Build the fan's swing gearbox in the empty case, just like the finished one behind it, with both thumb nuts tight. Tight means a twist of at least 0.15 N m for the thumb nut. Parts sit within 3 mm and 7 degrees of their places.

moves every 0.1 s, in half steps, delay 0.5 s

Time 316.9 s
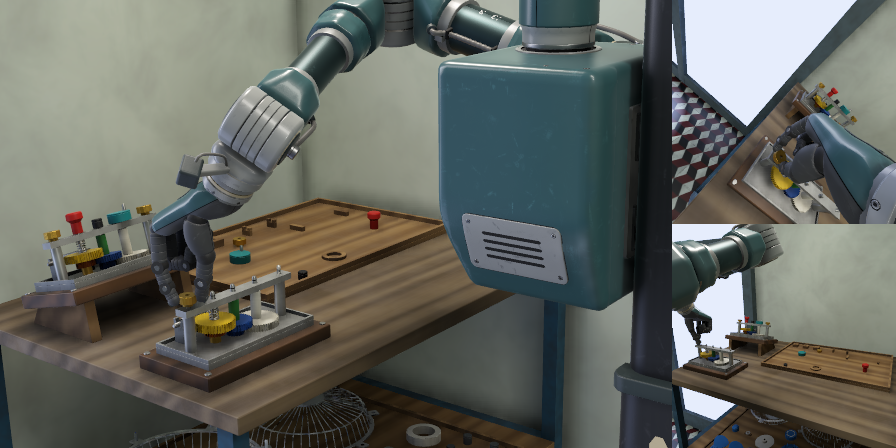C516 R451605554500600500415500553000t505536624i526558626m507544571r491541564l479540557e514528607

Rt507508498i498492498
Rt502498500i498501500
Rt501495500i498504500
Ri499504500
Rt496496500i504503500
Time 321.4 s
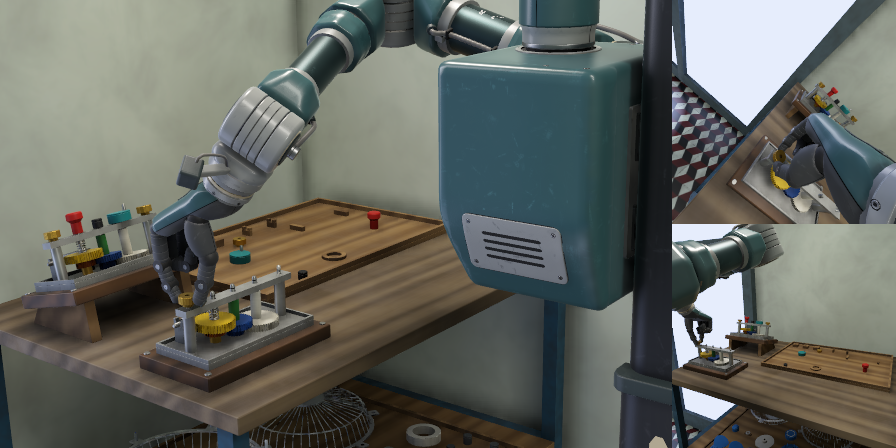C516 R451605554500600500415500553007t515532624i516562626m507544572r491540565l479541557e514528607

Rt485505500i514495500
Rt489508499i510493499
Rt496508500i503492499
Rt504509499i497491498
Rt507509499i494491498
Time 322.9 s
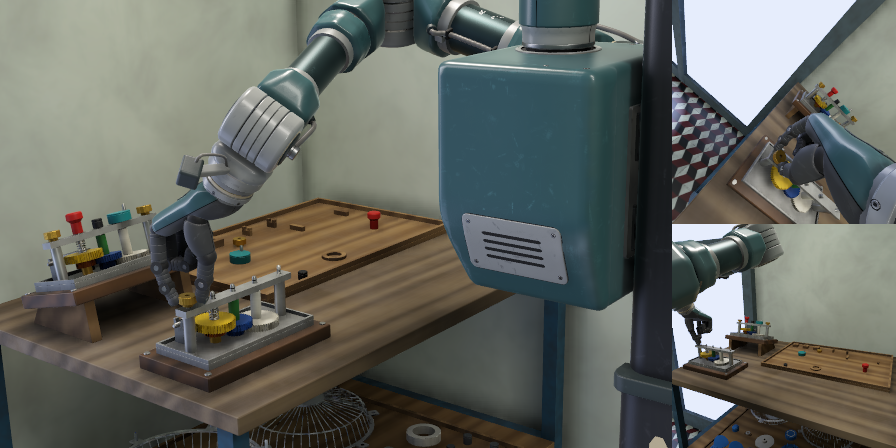C516 R451605554500600500415500552003t507534624i524559626m507544572r491540565l479541557e514528607

Rt502496500i498504500
Rt502495500i499504500
R500500497t497496500i502503500
Rt490499500i508500500
Rt485504500i513496500
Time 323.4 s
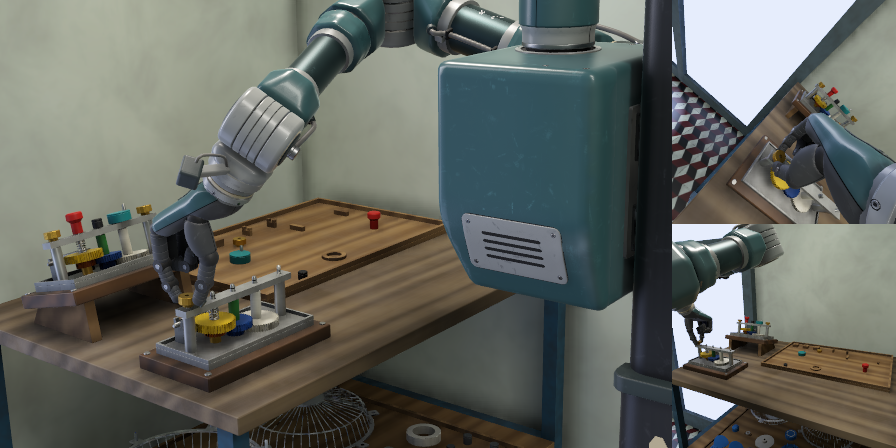C516 R451605554500600500415500553007t515531624i516562626m507544572r491540565l479541557e514528607

Rt486507500i513493500
Rt493508499i507493499
Rt501509500i499492499
Rt507510499i495491498
Rt508506500
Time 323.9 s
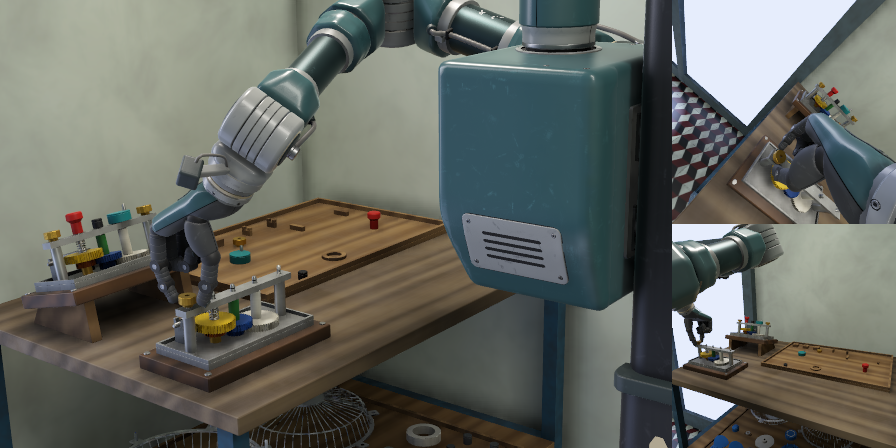C516 R451605554500600500415500553014t511526624i520566626m507544572r491540565l479541557e514528607

Rt507504499i496494498
Rt508503499i496495498
Rt508504499i495495498
Rt509504499i495495498
Rt509505498i494495497
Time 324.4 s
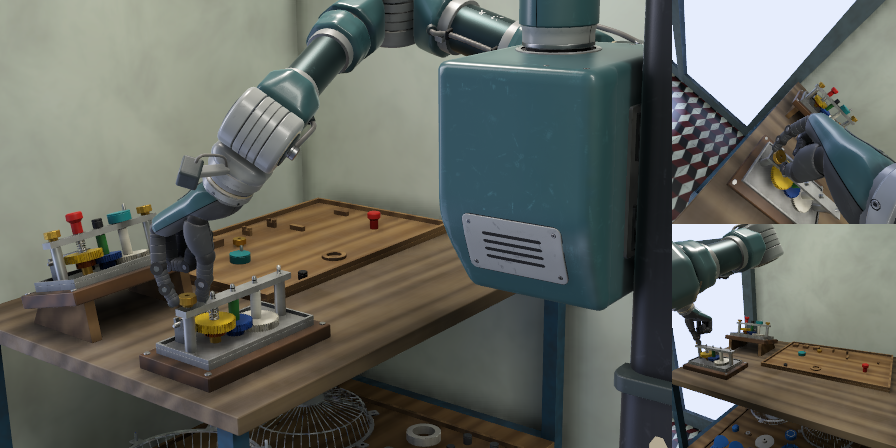C516 R451605554500600500415500553000t503537624i528557625m507544572r491540565l479541557e514528607

Rt510505498i494494497
Rt509506497i494493497
Rt508507498
Rt504499500i497500500
Rt503497500i499503500
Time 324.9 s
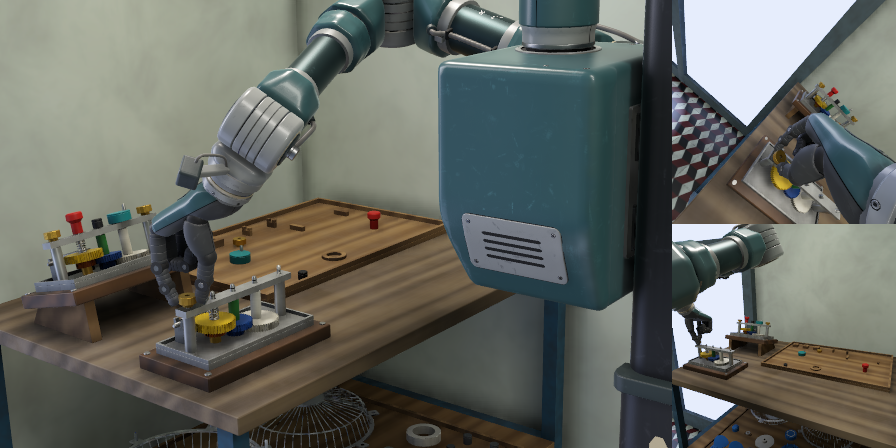C516 R451605554500600500415500553004t507533624i523560626m507544572r491540565l479541557e514528607

Rt502495500i500505500
Rt499496500i501504500
Rt493498500i506501500
Rt487503500i512497500
Rt485507500i513494500
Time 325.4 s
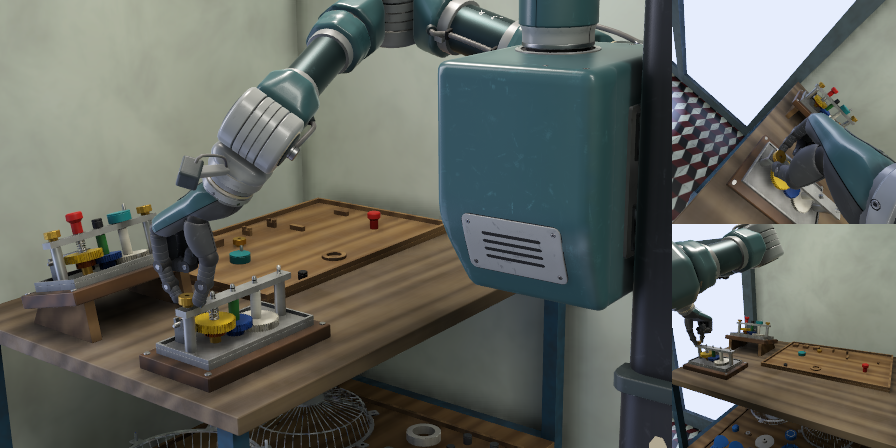C516 R451605554500600500415500553008t516530624i515562626m507544572r491540565l479541557e514528607

Rt490508500i509493500
Rt498508500i502492499
Rt505509499i497491498
Rt507509499i494491498
Rt507505499i495494498
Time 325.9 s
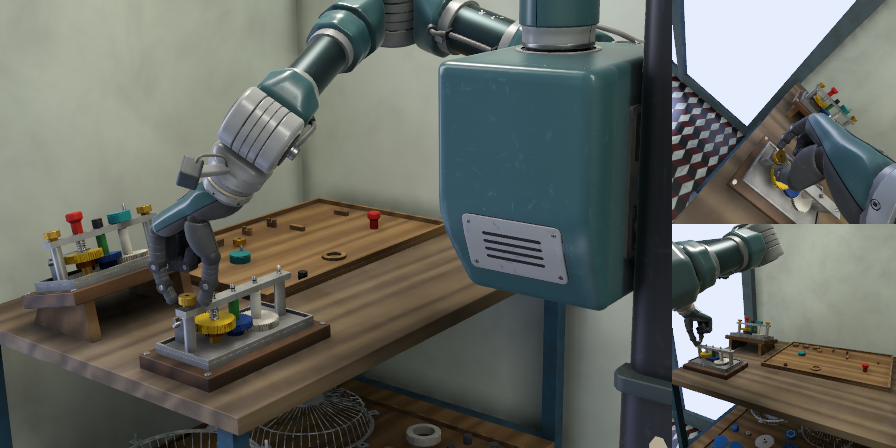C516 R451605554500600500415500553012t508528624i524565626m507544572r491540565l479541557e514528607

Rt507504499i496495498
Rt508503499i496495498
Rt508504499i495495498
Rt509504498i494495497
Rt510505498i494495497
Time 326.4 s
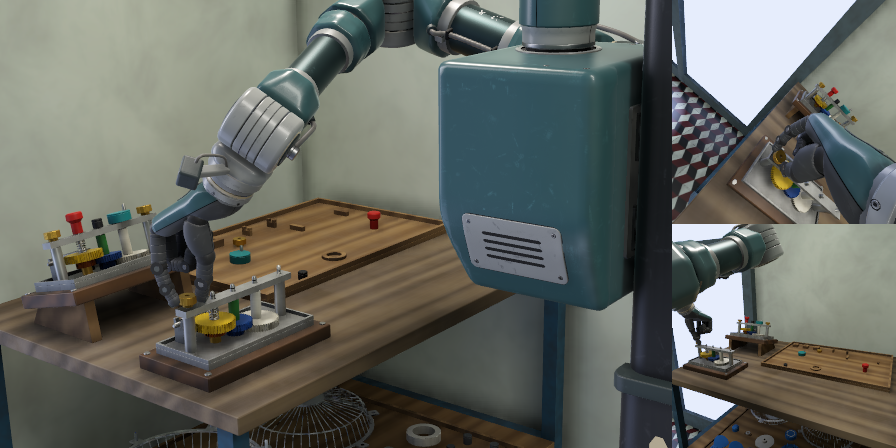C516 R451605554500600500415500553000t503537624i527557626m507544572r491540565l479541557e514528607

Rt510506498i495494498
Rt509507498i496493498
hold
Rt503498500i498501500
Rt502495500i499504500
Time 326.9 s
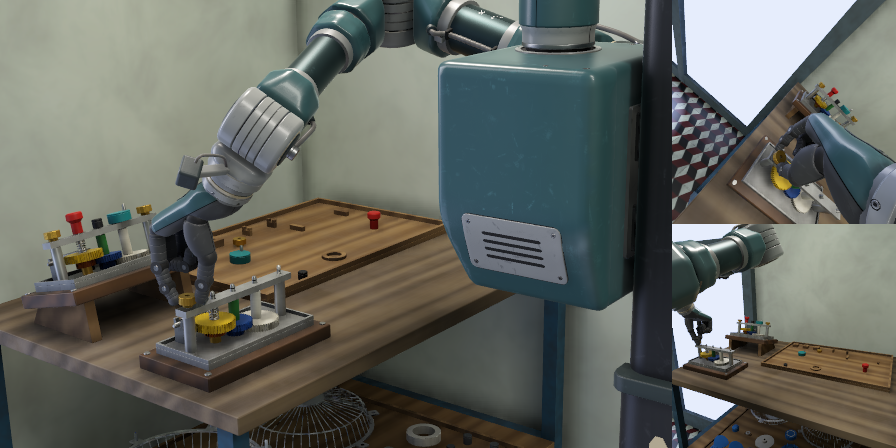C516 R451605554500600500415500552005t508533624i521560626m507544572r491540565l479541557e514528607

Rt500495500
Rt496497500i504503500
Rt489501500i510500500
Rt485505500i514496500
Rt487507500i512493500
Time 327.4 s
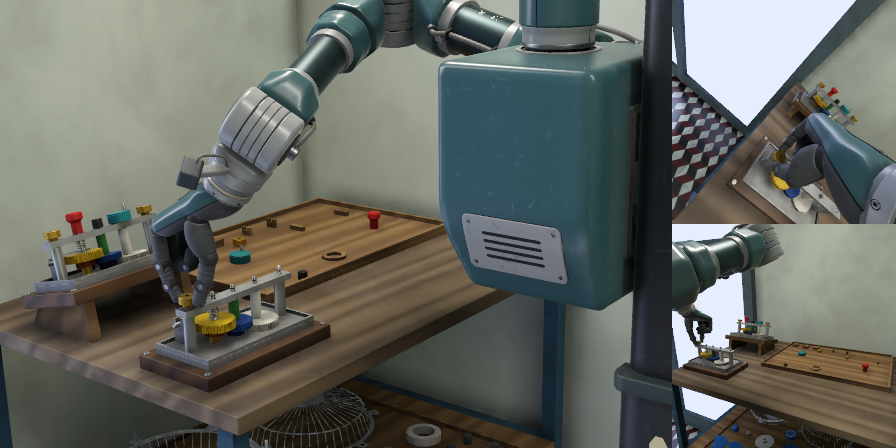C516 R451605554500600500415500553009t516530624i515563626m507544572r491540565l479541557e514528607

Rt495508499i505492499
Rt503509499i498491498
Rt507510499i494490498
Rt508506500i495493499
Rt507504500i496495499
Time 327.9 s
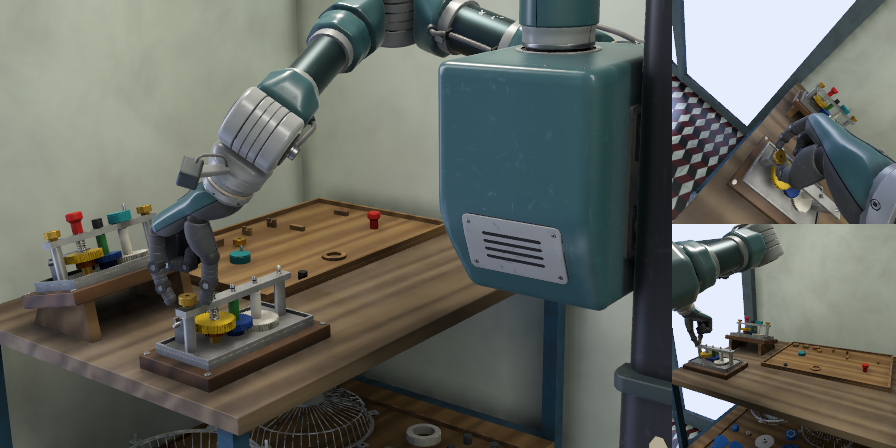C516 R451605554500600500415500553010t505529624i527564626m507544572r491540565l479541557e514528607

Rt508504499i496495497
Rt508504498i495495497
Rt509504498i495495497
Rt509505498i494495497
Rt510506498i494494497
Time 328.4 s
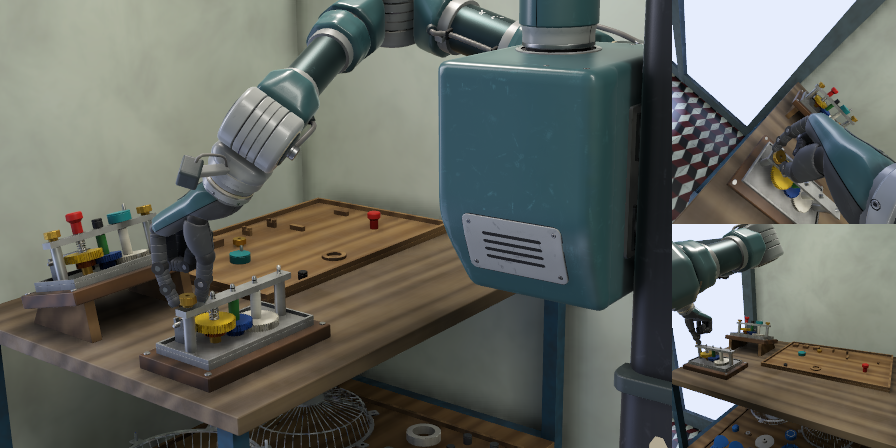C516 R451605554500600500415500553000t504536624i527557626m507544572r491540565l479541557e514528607

Rt509507498i494493498
Rt508508498i497492498
Rt504499500i498500500
Rt502496500i499503500
Rt501495500i499504500
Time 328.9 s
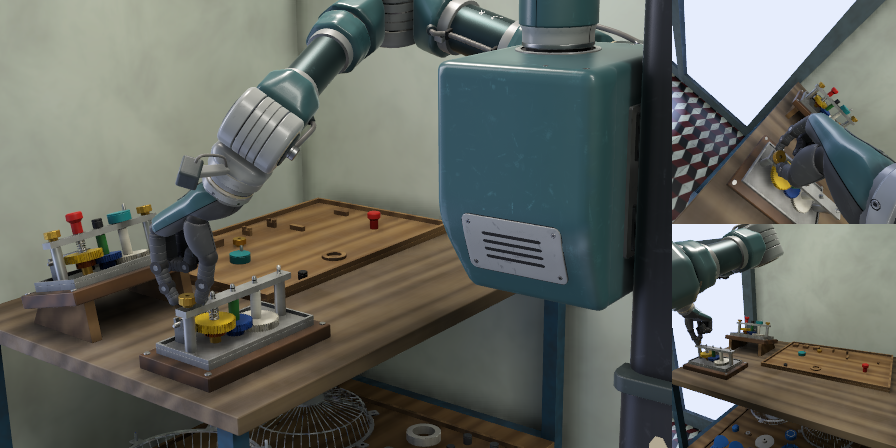C516 R451605554500600500415500553005t510532624i521561625m507544572r491540565l479541557e514528607

Rt498496500i502503500
Rt492499500i508501500
Rt487503500i513497500
Rt486507500i513494500
Rt491508499i507493499
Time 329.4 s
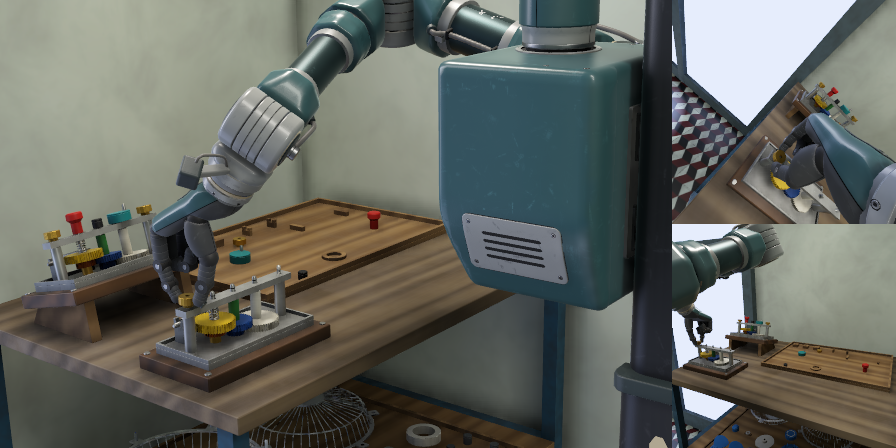C516 R451605554500600500415500553010t516529624i515564626m507544572r491540565l479541557e514528607

Rt499509499i500492498
Rt506509499i496491498
Rt508509499i495491498
Rt507504500i496494499
Rt507504499i496495498
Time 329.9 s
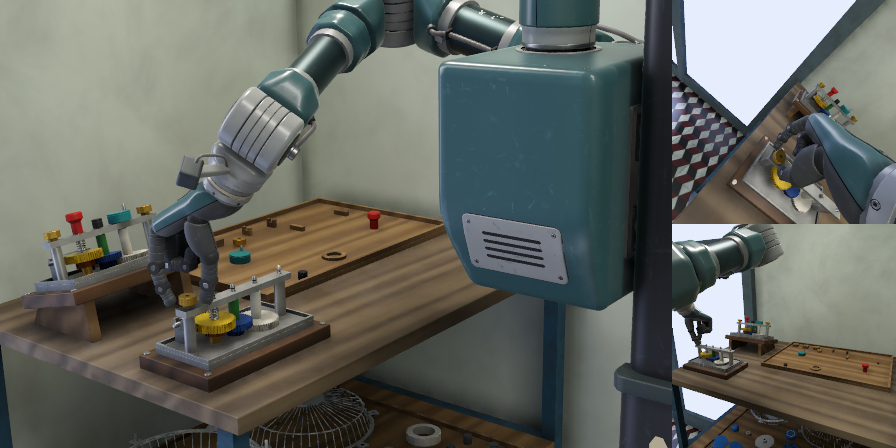C516 R451605554500600500415500553008t503530624i529562626m507544572r491540565l479541557e514528607

Rt508503499i495495498
Rt509504499i495495498
Rt510504499i494495498
Rt510505498i494494497
Rt510506497i494494497
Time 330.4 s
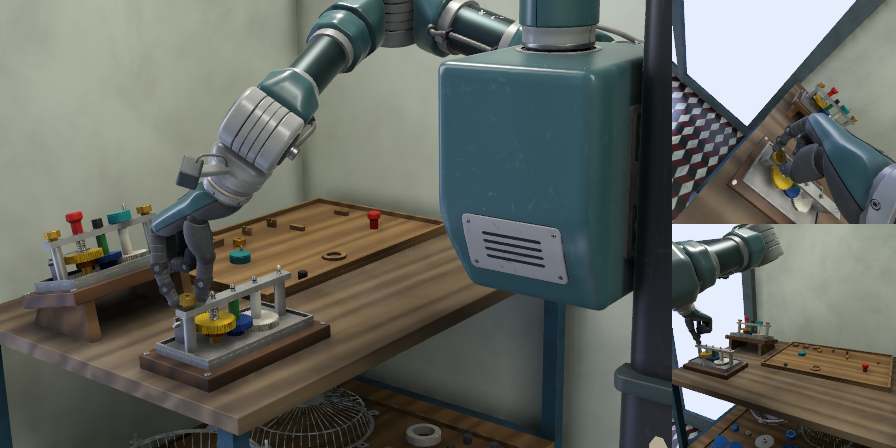C516 R451605554500600500415500553000t504536624i527557626m507544572r491540565l479541557e514528607

Rt509507497
hold
Rt503498500i499502500
Rt502495500i499505500
Rt500495500
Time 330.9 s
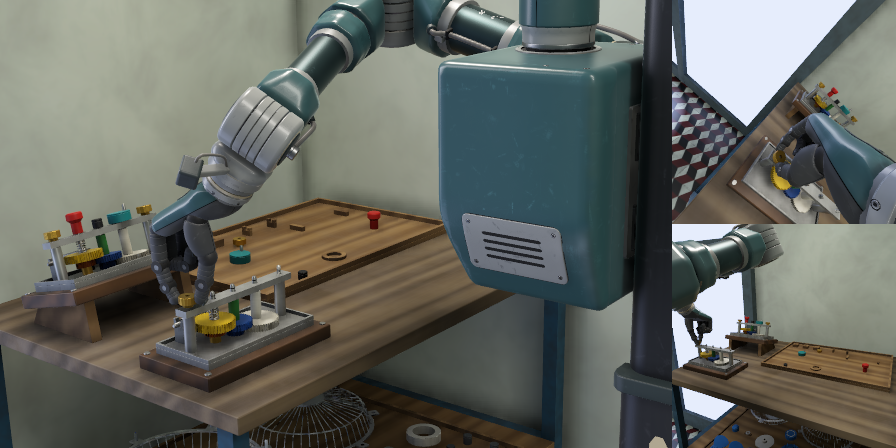C516 R451605554500600500415500553006t511532624i519561626m507544572r491540565l479541557e514528607

Rt494497500i505502500
Rt488502500i511498500
Rt485506500i514494500
Rt489508500i510493500
Rt496508500i503493499
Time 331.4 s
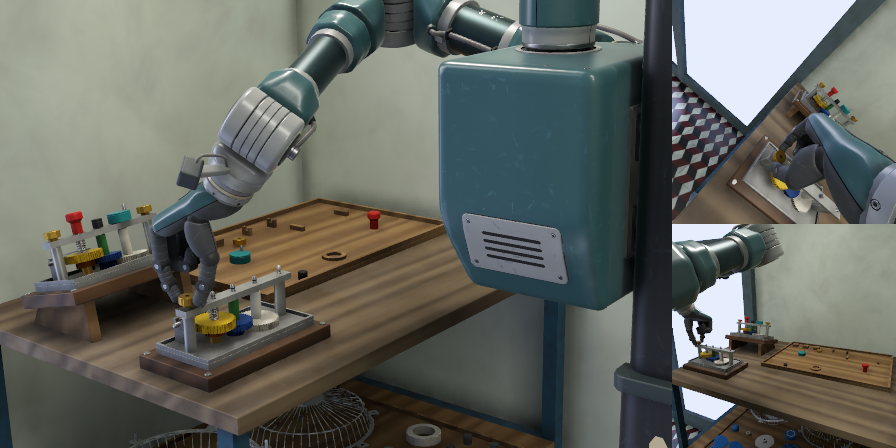C516 R451605554500600500415500553011t517528624i515565625m507544572r491540565l479541557e514528607

Rt503509500i497491499
Rt507509499i495491498
Rt508505500
Ri496495498
Rt508503499i496495498
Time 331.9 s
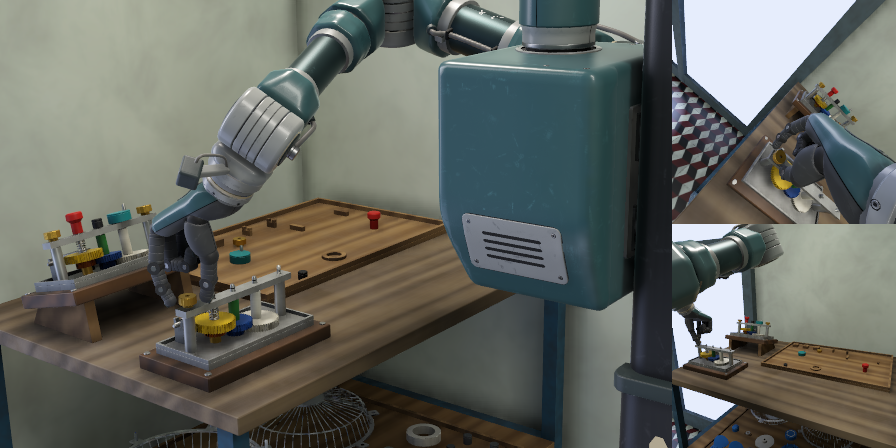C516 R451605554500600500415500553005t501532624i530560626m507544572r491540565l479541557e514528607

Rt509503499i495496498
Rt509504498i494495497
Rt510505498i494495497
Rt510506498i494494498
Rt509507498i495493498
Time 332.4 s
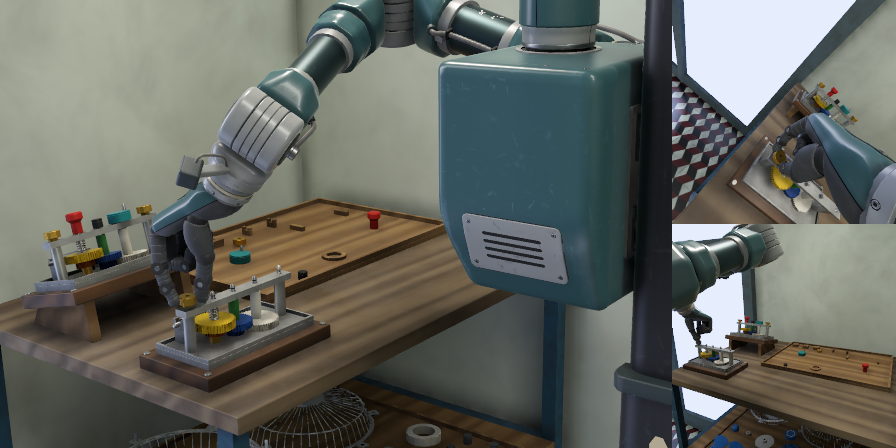C516 R451605554500600500415500553000t504536624i527557626m507544572r491540565l479541557e514528607

Rt508508498
Rt504499500i498500500
Rt502496500i499503500
Rt501495499i499504499
Rt497496499i503503499
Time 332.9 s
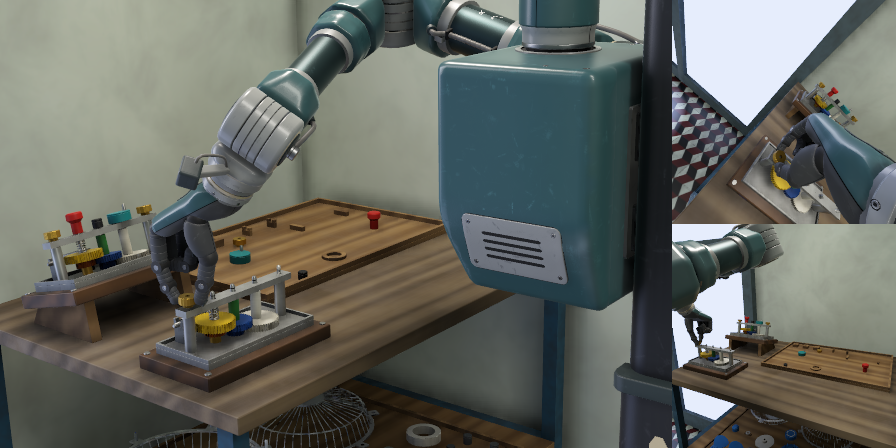C516 R451605554500600500415500553007t512532624i518562626m507544572r491540565l479541557e514528607

Rt491499500i509501500
Rt485504500i513496500
Rt486507500i513494500
Rt493508500i506492500
Rt501509500i499492499
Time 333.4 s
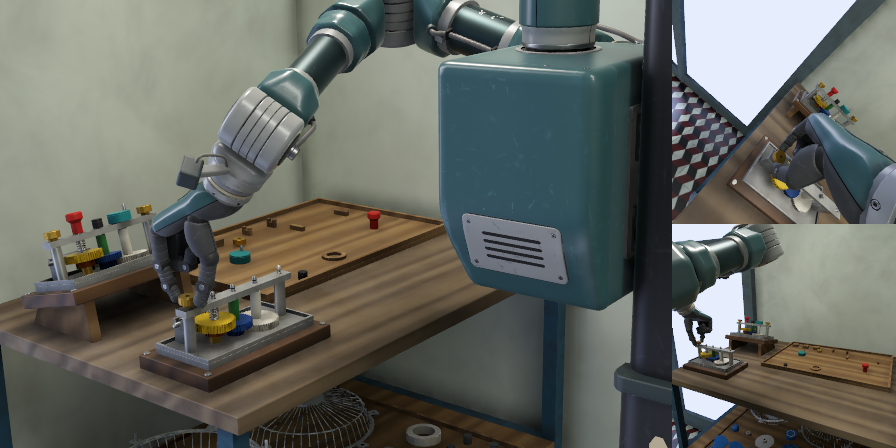C516 R451605554500600500415500553012t517528624i515565625m507544572r491540565l479541557e514528607

Rt507510499i495490498
Rt508506499i495493498
Rt507504499
Rt507504499i496495498
Rt508504499i496495498
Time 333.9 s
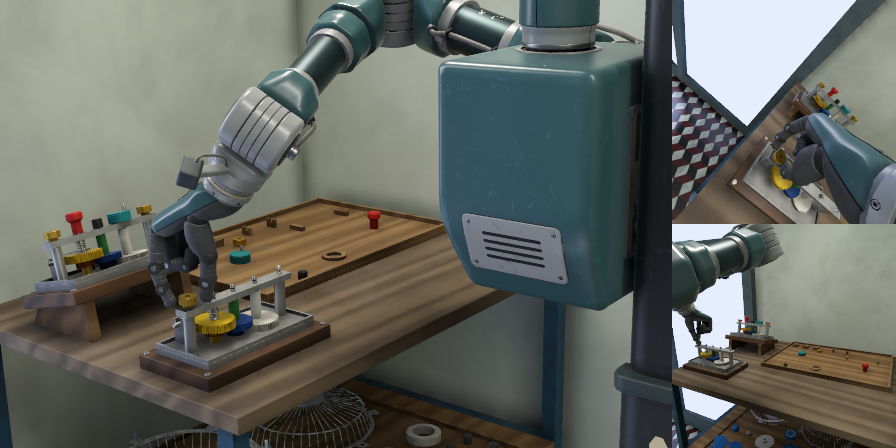C516 R451605554500600500415500553004t501533624i530559626m507544572r491540565l479541557e514528607

Rt509504499i495495498
Rt510504498i494495497
Rt510505498i493494497
Rt510506498i494493497
hold
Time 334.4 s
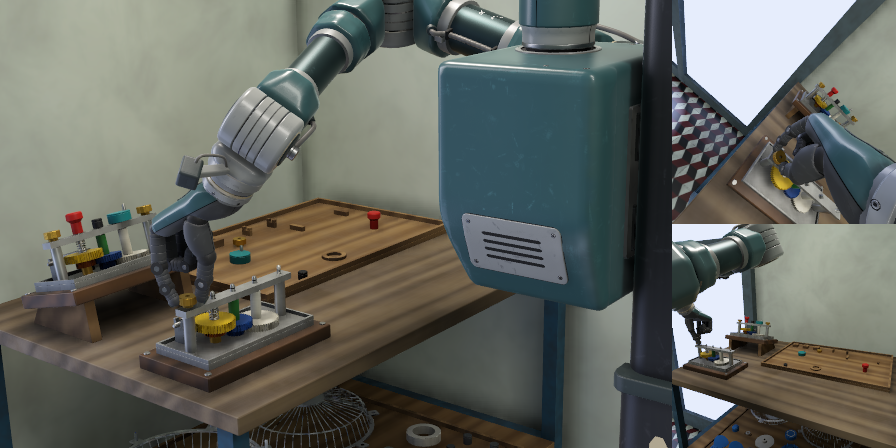C516 R451605554500600500415500553001t505535624i526558626m507544572r491540565l479541557e514528607

R503500497t505500500i498500500
Rt503497500i499503500
Rt502495500i499504500
R500500497t499496500i501503500
Rt492498500i506501500
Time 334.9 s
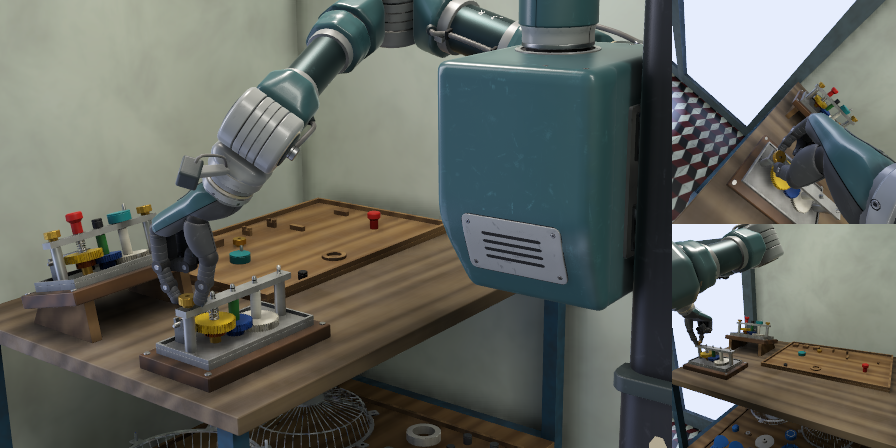C516 R451605554500600500415500553007t514531624i517562625m507544572r491540565l479541557e514528607

Rt487503500i512498500
Rt485506500i513494500
Rt490508500i509493500
Rt498508499i502492499
Rt505509499i497491498
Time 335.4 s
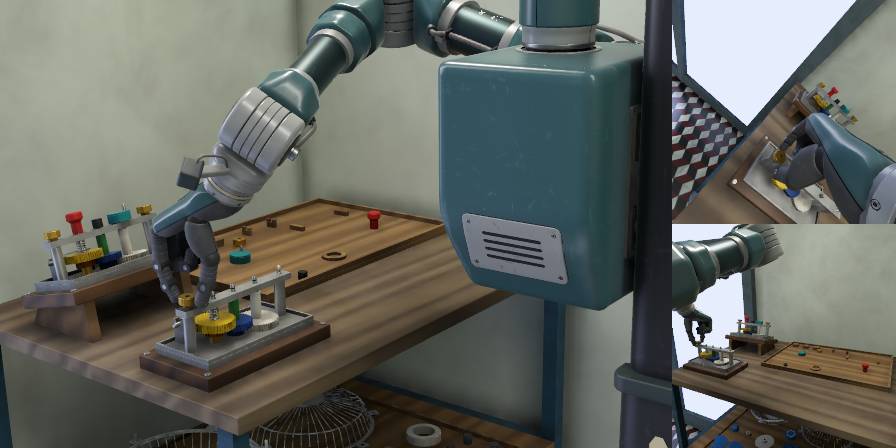C516 R451605554500600500415500553014t516527624i516566626m507544572r491540565l479541557e514528607

Rt508509499i495491498
Rt507505500i495494499
Rt507504499i496495498
Rt508503499i496495498
Rt508504498i495495497
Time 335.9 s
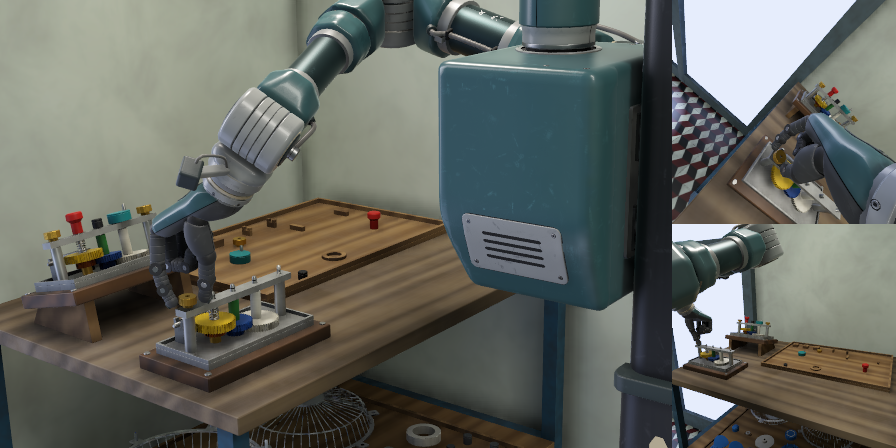C516 R451605554500600500415500553001t502535624i529558625m507544572r491540565l479541557e514528607

Rt509504498i494495497
Rt510505498i494495497
Rt510506498i494494497
Rt509507498
Ri497492498
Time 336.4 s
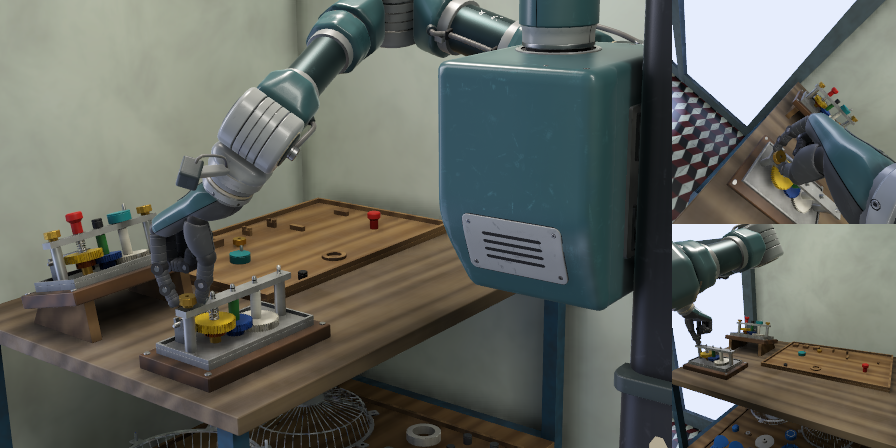C516 R451605554500600500415500553001t506535624i526558626m507544572r491540565l479541557e514528607

Rt503498500i498501500
Rt502495500i499504500
Rt501495500
Rt496497500i504503500
Rt489501500i510499500
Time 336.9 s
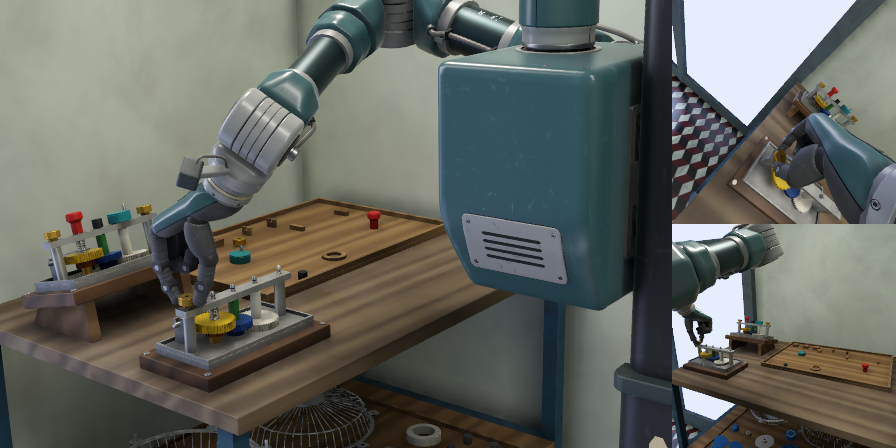C516 R451605554500600500415500553007t515531624i516562625m507544572r491540565l479541557e514528607

Rt485505500i514495500
Rt487507500i512493500
Rt495508500i505493500
Rt503509499i498492498
Rt507509499i494490498
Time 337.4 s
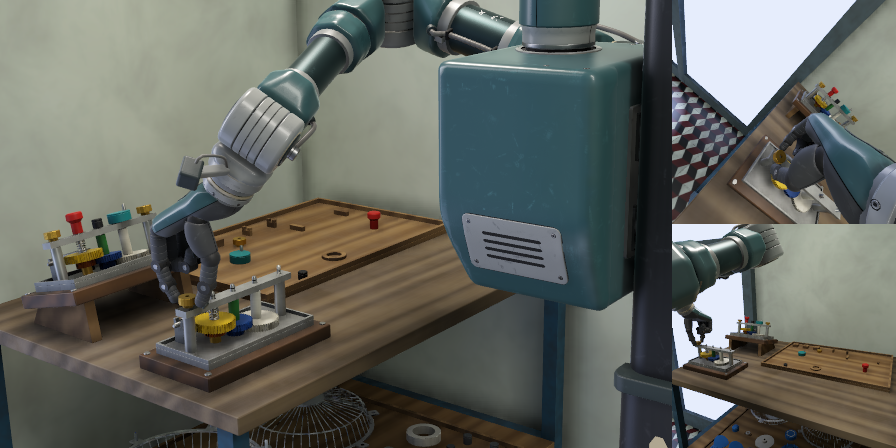C516 R451605554500600500415500553014t515527624i517566626m507544572r491540565l479541557e514528607

Rt508506499i495493498
Rt507504500
Ri496495498
Rt508504499i495496498
Rt509504498i494496497
